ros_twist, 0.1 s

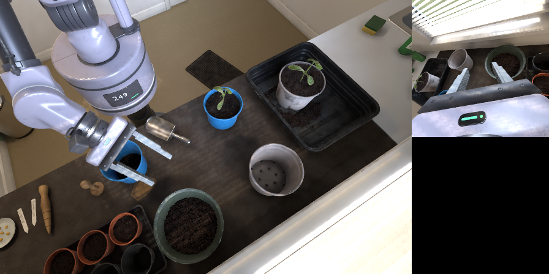R 592 6 1213, 62 46 -64, 40 -88 -24, 64. Camera 780 52 1712, -36 17 -92, 50 86 -4

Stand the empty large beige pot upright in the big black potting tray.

twist: {linear: {x: 0.097, y: 0.191, z: -0.074}, angular: {x: -0.11, y: 0.34, z: -0.51}}
gripper: {position: 0.057}
